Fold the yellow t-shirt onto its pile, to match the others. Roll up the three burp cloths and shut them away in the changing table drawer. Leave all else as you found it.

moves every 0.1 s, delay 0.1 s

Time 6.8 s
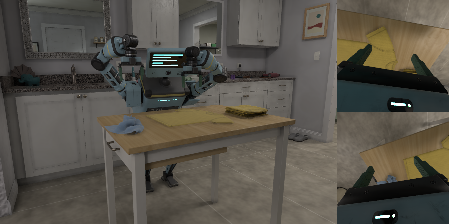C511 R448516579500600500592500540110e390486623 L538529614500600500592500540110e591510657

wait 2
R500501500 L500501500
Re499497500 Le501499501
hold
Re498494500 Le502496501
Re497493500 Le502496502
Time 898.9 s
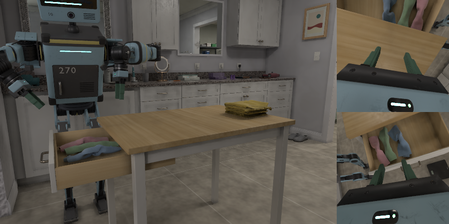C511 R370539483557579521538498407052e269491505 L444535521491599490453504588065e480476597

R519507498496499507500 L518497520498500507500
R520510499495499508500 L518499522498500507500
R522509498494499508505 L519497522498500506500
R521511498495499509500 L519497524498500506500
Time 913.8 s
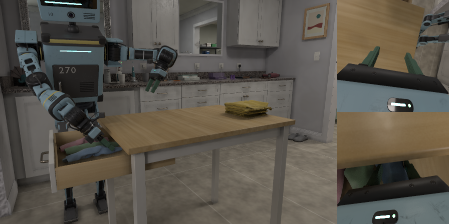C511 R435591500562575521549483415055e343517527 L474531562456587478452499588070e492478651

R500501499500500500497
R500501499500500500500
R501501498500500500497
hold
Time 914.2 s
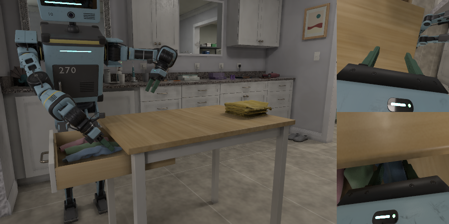C511 R435592499562576521549484414049e345516528 L474531562456587478452499588070e492478651

R500501500500500500497
hold
R500501500500500500497
hold
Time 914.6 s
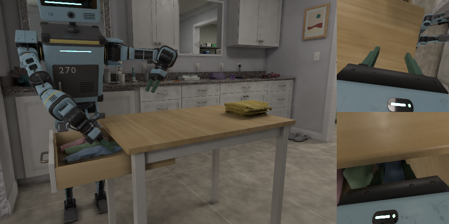C511 R435592499562575521549484414043e346516529 L474531562456587478452499588070e492478651

R500500500500500500497
hold
R500500499500500500497
hold
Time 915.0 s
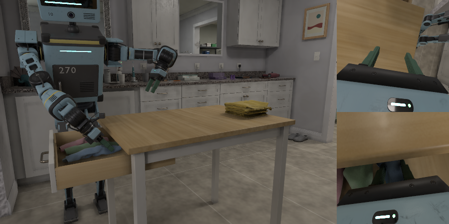C511 R435592499562575521549484414037e346515529 L474531562456587478452499588070e492478651

R501500500499500500497
hold
R500500500500500500497
R500500500
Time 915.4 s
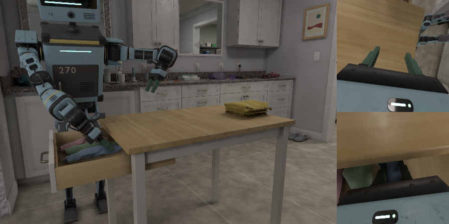C511 R435592499562575521549483414031e346516529 L474531562456587478452499588070e492478651

R500500500500500500497
hold
R500500500500500500497
R500500500
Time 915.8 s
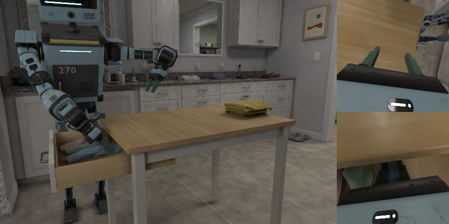C511 R435592499562575521549484414025e346516529 L474531562456587478452499588070e492478651

R500500499499500500500
R501500498498500499508
R501500498497500498500
R501500497497500498509
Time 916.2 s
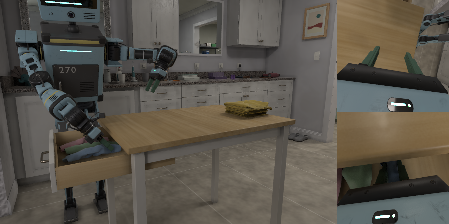C511 R435592498563575520549481415033e344516528 L474531562456587478452499588070e492478651

R500500497497500499500
R500500498498500499500
R499499498
R497497498499500500504
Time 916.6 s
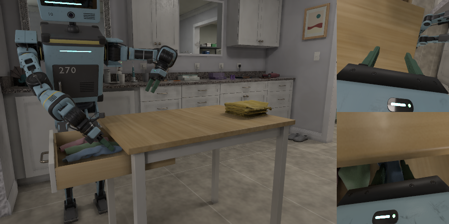C511 R435591497564575517548477415041e342517527 L474531562456587478452499588070e492478651

R495493498
R493490497
R492488497
R492487498
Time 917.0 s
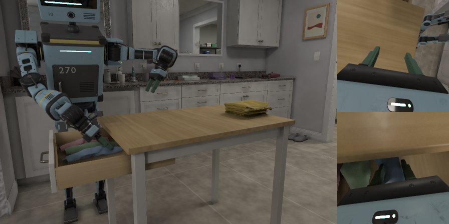C511 R433588496564575516548477416045e334517521 L474531562456587478452499588070e492478651

R492488498501500500500
R492488498501500500503
R491488498501500500500
R490488498502500501500
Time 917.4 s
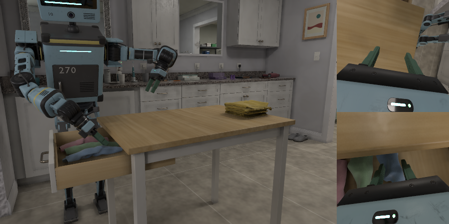C511 R429583495564575517548477415048e327516517 L474531562456587478452499588070e492478651

R490487498e486492489
R490486498502500501500e486491489
R489486498502500501500
R488487498502500501505
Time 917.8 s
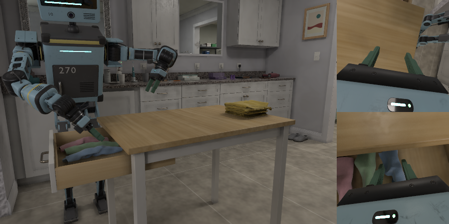C511 R425577494563575518548481415048e321513512 L474531562456587478452499588070e492478651

R488487498502500501500
R488487497502500501496
R487487497502501501500
R486487496502501501500
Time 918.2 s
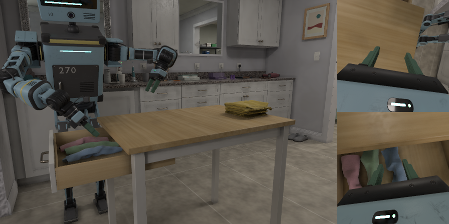C511 R420571493562576520548483414049e315510509 L474531562456587478452499588070e492478651

R486487496502501501500
R486486496503502501500
R486486496
R485486496502501501500
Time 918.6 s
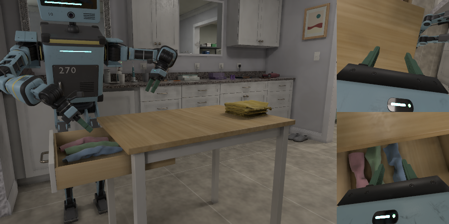C511 R413565491562576521546487412049e308508506 L474531562456587478452499588070e492478651

R485486497503501501500
R486486497503501501503e486490494
R486485499502501501500e485489495
R485483500502502500494e482491496
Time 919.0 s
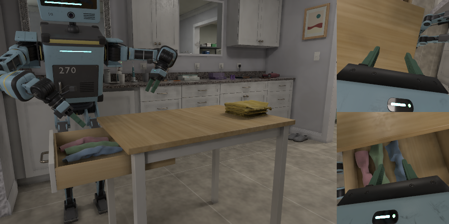C511 R407559490561576523545491411052e301504504 L474531562456587478452499588070e492478651

R484482501502502500500
R484482503503502500500
R485481503503502499500
R485483503
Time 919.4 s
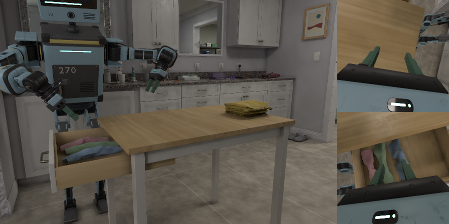C511 R400551490562575523542494409046e292500503 L474531562456587478452499588070e492478651

R487485503502501500500
R490488503502501500500
R494493502501501500503
hold
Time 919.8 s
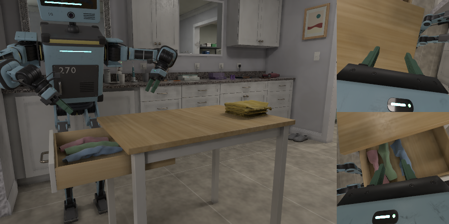C511 R395545492562574524540496408046e287498503 L474531562456587478452499588070e492478651

R500500500500500500495
hold
hold
hold
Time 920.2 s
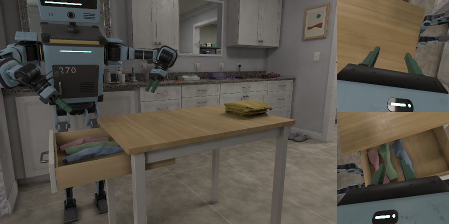C511 R394545492562574524540496408044e287498503 L474531562456587478452499588070e492478651

hold
R495500498496499498500
R490501496493497497500
R485501495491497496500
R483501495490497496500
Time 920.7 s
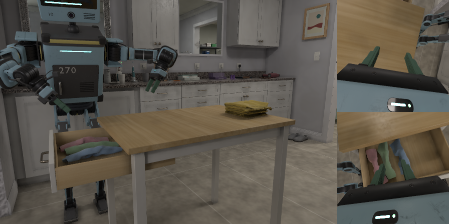C511 R392545490564574520542488410044e282498504 L474531562456587478452499588070e492478651

R481501494489497496500
R481502493489497496503
R480502493489497496500
R479501493489497495496e475495508
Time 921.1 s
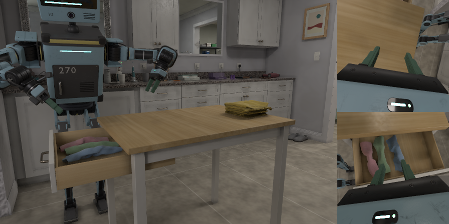C511 R383545488568572511545471415047e272498506 L474531562456587478452499588070e492478651

R479501494489497495500
R479502493489497496500
R481502493489497496500
R483502492489497495500
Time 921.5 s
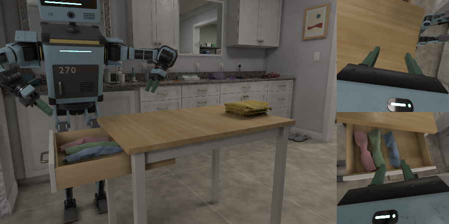C511 R374546485573568502546454424042e262497510 L474531562456587478452499588070e492478651

R484503492488497495500
R485504493488497495500
R485506492488497495500
R484508491487497495500
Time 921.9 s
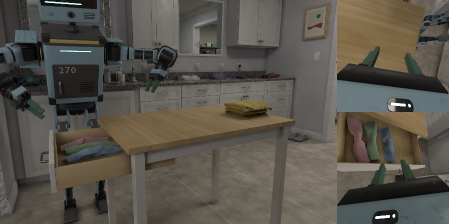C511 R367547481578562494545437436042e254497515 L474531562456587478452499588070e492478651

R484509492487496495500
R485510493487496495500
R486512492487497495500
R487513492487497495500
